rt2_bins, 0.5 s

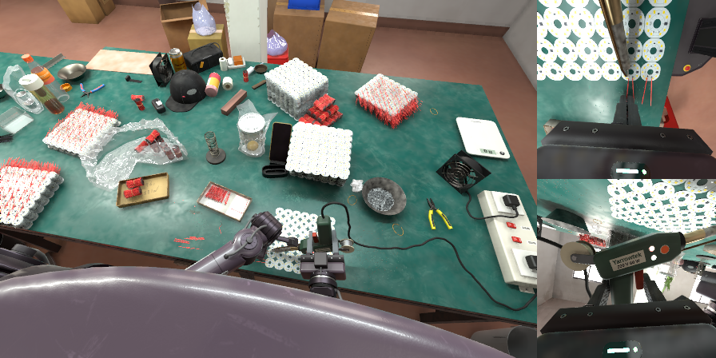R 378 -90 889, 97 5 -22, -12 94 -31, 54. L 340 98 769, 2 16 -99, -100 8 0, 1. Base. Head 12 58. Camera 120 14 1566, 52 11 -85, 21 -98 0

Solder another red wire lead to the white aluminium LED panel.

0 127 128 123 128 128 128 152 128 127 127 128 128 128 255 128 128 128 128 128
